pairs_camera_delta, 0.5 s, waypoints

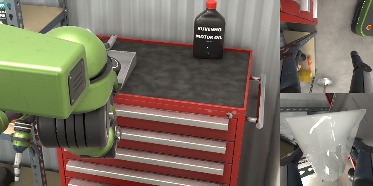R -239 -157 1657, -53 -9 84, 23 94 25, 103, tips 0 -59 146, 12 61 147, -12 60 147. L -408 263 1669, 1 86 50, -25 49 -83, 126, tips 0 75 145, 12 -74 147, -12 -74 147. Camera 1762, -1 -86 -51

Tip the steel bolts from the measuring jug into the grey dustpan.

R: position x=+16 y=-5 z=+9 rotation rx=-8.1 ry=-7.5 rz=+12.7 grip=-14 thumb thumb_x=+0 thumb_y=+33 thumb_z=-1 index index_x=+0 index_y=-28 index_z=+1 middle middle_x=+0 middle_y=-28 middle_z=+1 | L: position x=+1 y=+0 z=+0 rotation rx=+0.1 ry=+0.0 rz=+0.0
